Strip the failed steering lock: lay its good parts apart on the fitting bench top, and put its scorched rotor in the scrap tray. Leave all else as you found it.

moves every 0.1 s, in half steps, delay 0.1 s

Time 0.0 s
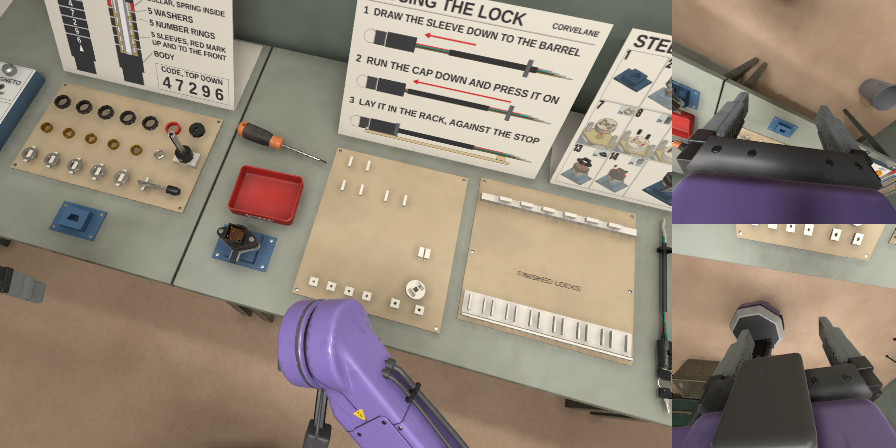C567 R496655263500600500600500505094e544618197 L379649286500600500400500495094e358563211

hold
R499500502
R498502506503494500500
R494504513507488498500
R490506525511478496500
R483508538517468495500
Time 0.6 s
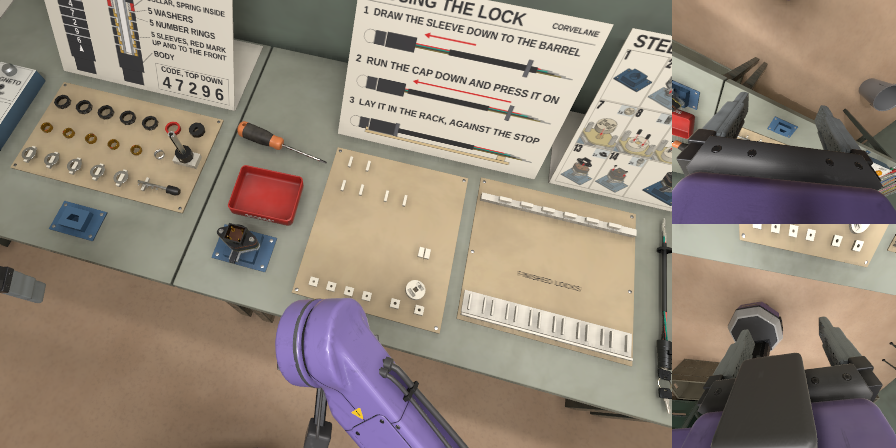C567 R496655265500600502600499509094e544618197 L379649286500600500400500495094e358563211

R476508550522456495500e492494519
R467508561527446491500e491488521
R458506569533436488500e487486526
R449504577538426484500e485490529
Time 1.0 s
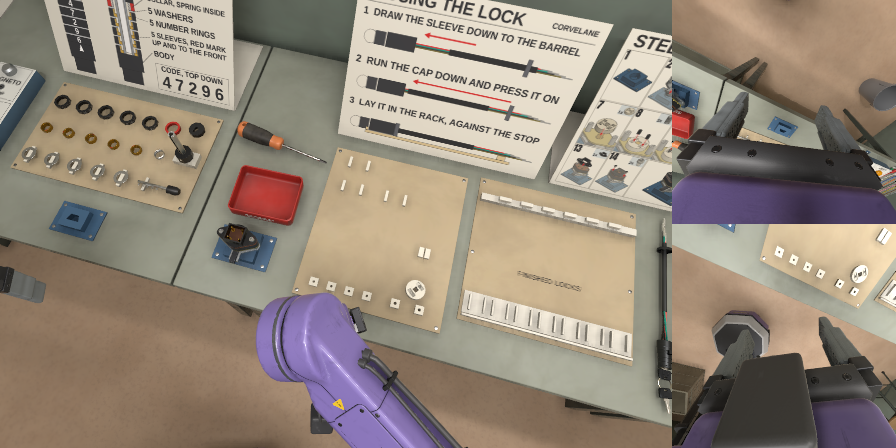C567 R491657274502599515594492535094e542617200 L379649286500600500400500495094e358563211

R437500585542418480500e484490533
R425492591547410476500e479486532 Le498498499
R415482594551402471500e478482534 Le499500502
R405472593557396466500e479480529
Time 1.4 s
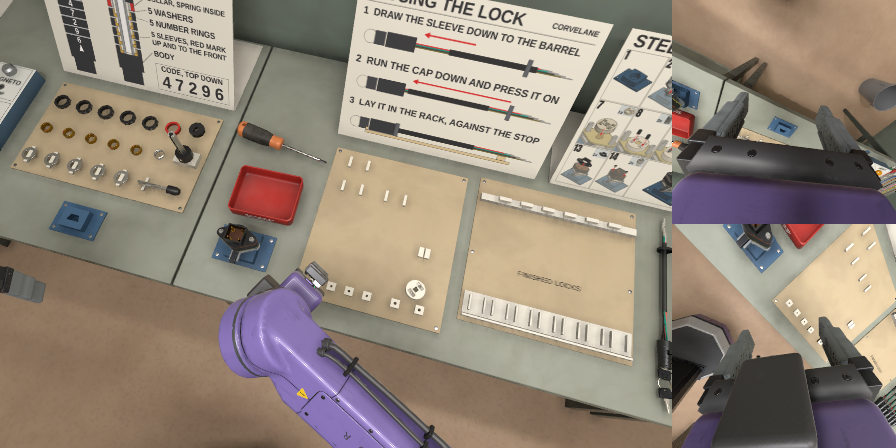C567 R480657289500592540564469570094e539615206 L379649286500600500400500495094e358562211

R398458593565392460500e476472530
R395442587571390452500e480470525
R394422582580388444500e481468521
R396406573587388436500e482464516
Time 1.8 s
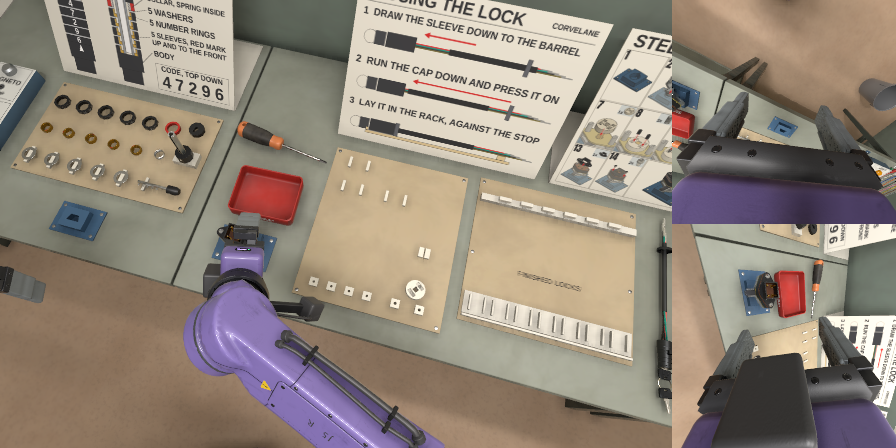C567 R463649305486573567502432574094e535611212 L379649286500600500400500495094e358563211

R399392560596392428500e483460512
R404382544602396423500e488460506
R409382525609400418500e488456503
R415388504611402415500e490460500
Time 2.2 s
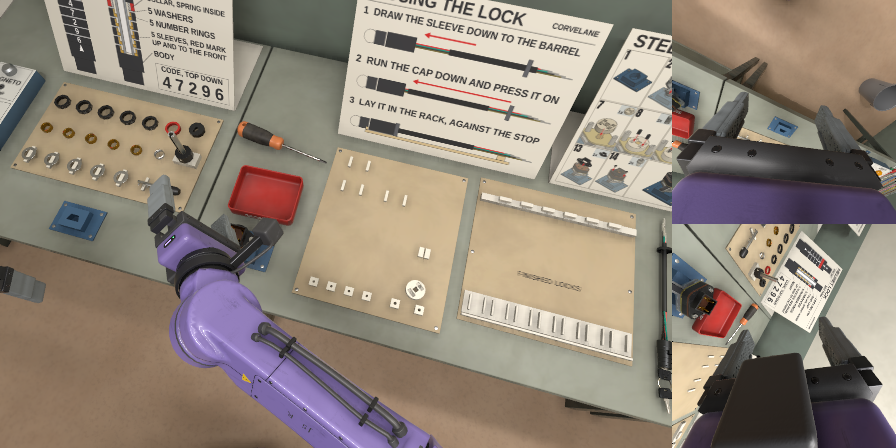C567 R446631315461541582439422509094e531604215 L379649286500600500400500495094e358563211

R420404482613406413500e490458497
R428422465611410412500
R436446449610414414500
R450470437606416415500e489460494
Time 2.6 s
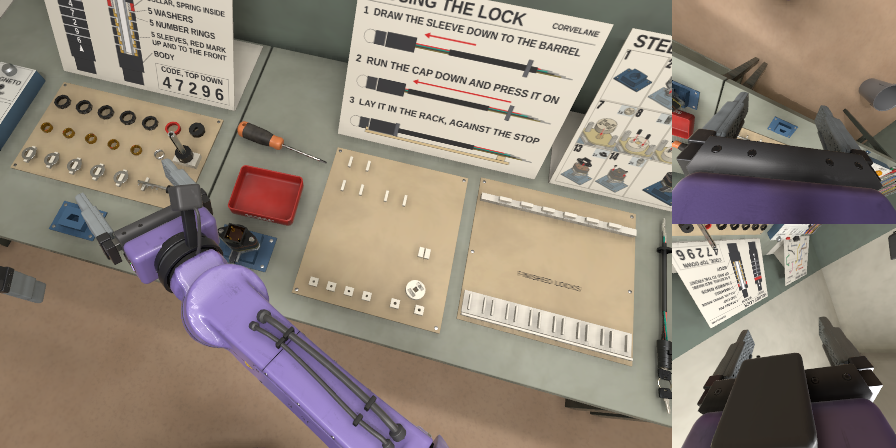C567 R432615312431517570428481433094e529596214 L379649286500600500400500495094e358563211

R465492429600418419500e489464494
R482510427597420424500e487458490
R499524428590420426500e487460490
R515534430583422431500e486460489
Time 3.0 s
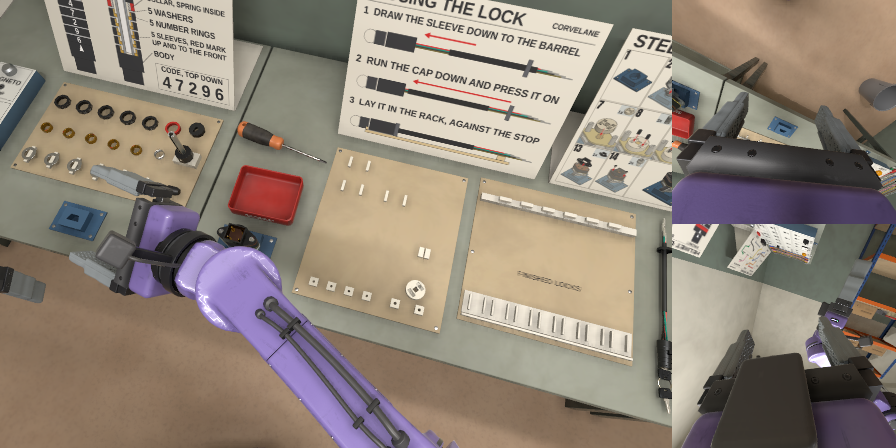C567 R427614300412522542475554419094e527589213 L379649286500600500400500495094e358563211

R533540437575426435500e487460487
R545544441566430440500e489464488
R554540448556434445500e489468488
R559538455547438451500e489470488
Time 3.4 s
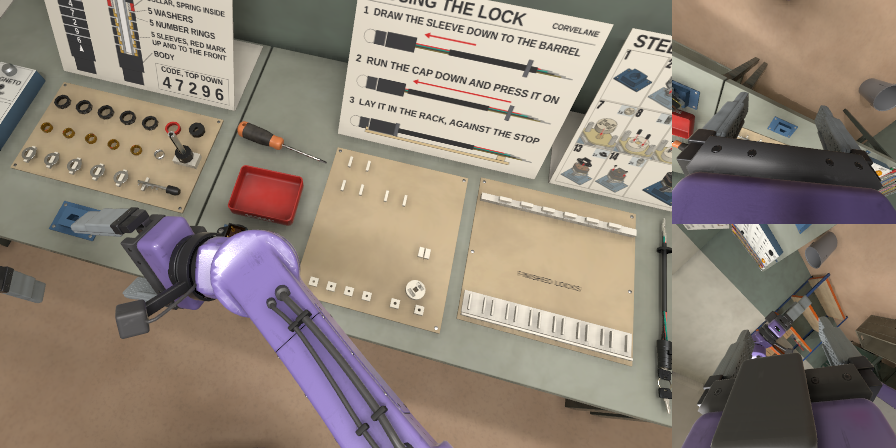C567 R432621290411543517531582452094e525583211 L379649286500600500400500495094e358563211

R561534462539444457500e490474490
R559530468533450462500e492478491
R554524474525458469500e493482492
R548518482520466475500e492484494
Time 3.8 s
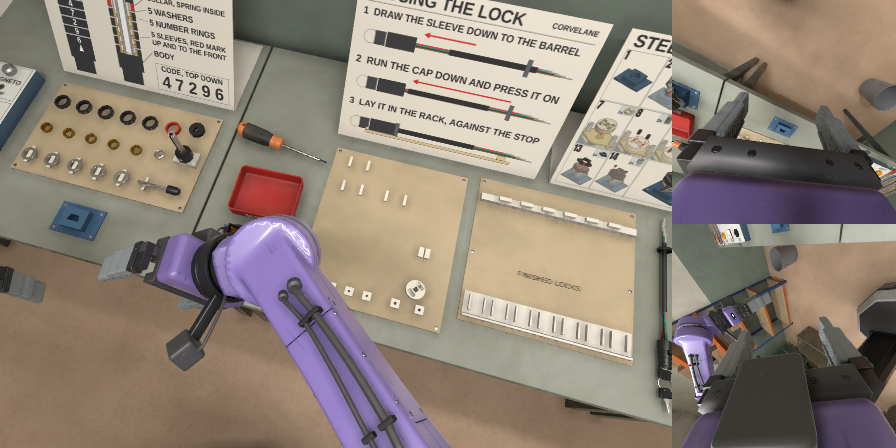C567 R443627283423564501563577490094e524578209 L379649286500600500400500495094e358563211

R537512486513474480500
R525508492508484486500
hold
hold
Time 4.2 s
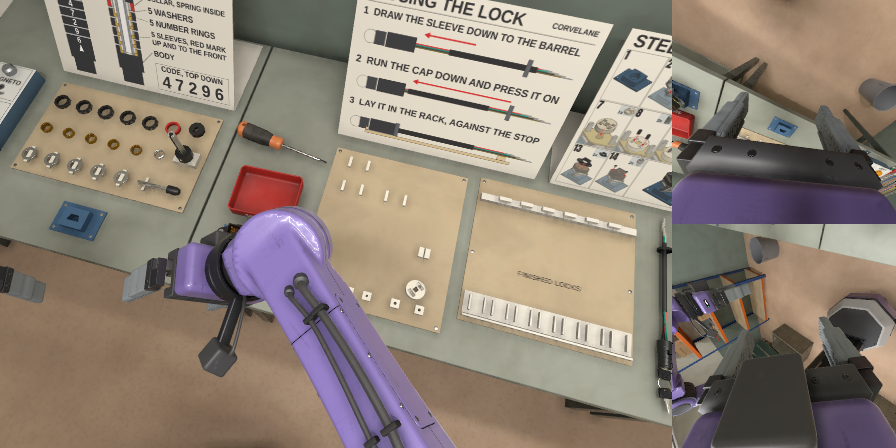C567 R448629281429570497570571503094e523576208 L379649286500600500400500495094e358563211

R501500498
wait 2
B502500499
B509500493
B520500485
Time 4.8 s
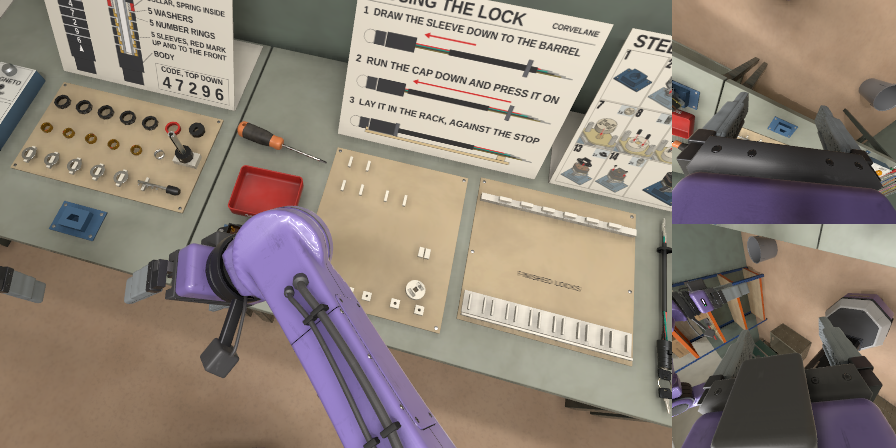C567 R448629281430571497571571503094e523576208 L379649286500600500400500495094e358563211

B531499475
B542499467
R505504507 L505504507 B551498461
B559498457
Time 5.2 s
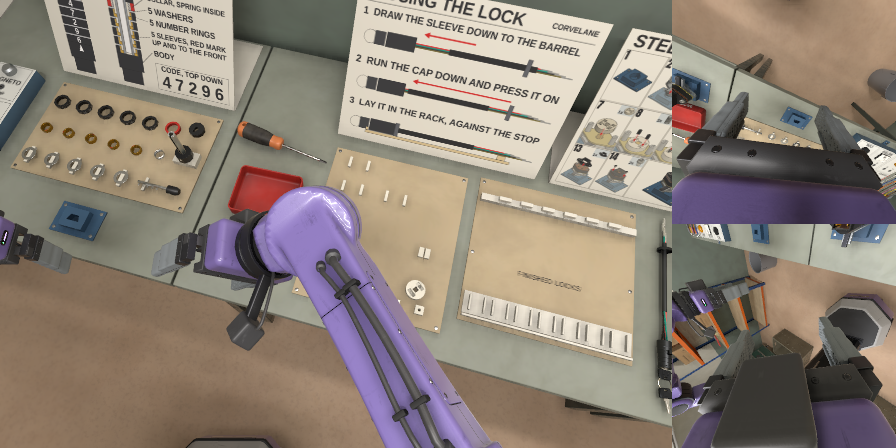C567 R459629293430571503571571497094e529576215 L390649303500600500400500503094e365562235

B563497452
B566497450
B566497450
B565497453
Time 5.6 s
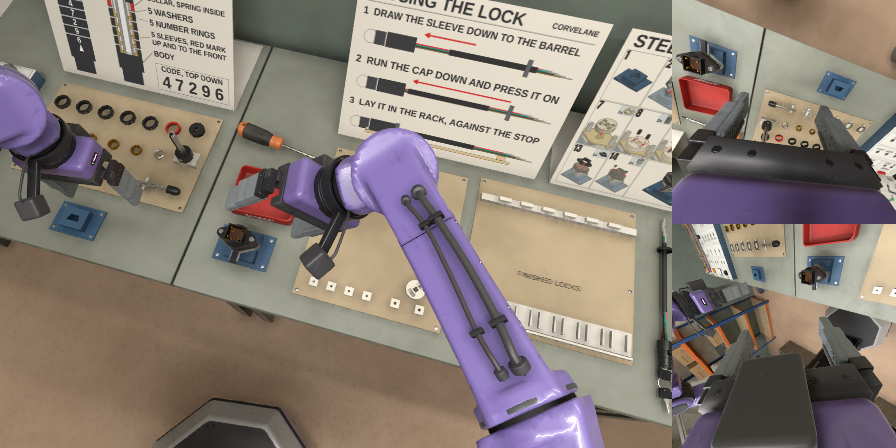C567 R480629312431571513570571487094e539576226 L414649333500600500402500518094e379563269

B560497454
B554498459
B546498467
B536499474
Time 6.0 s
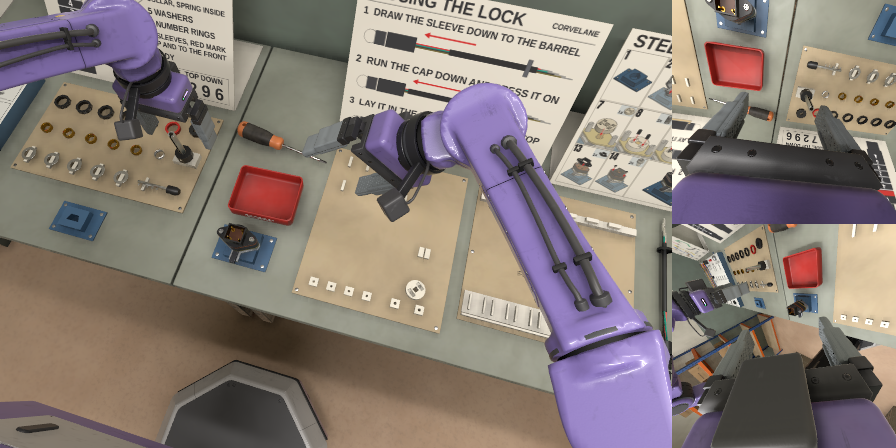C567 R502629328433571522567571478094e548576234 L440650357500600500405500531094e395563296

B524499482
R495496496 L494496495 B513500491
hold
hold
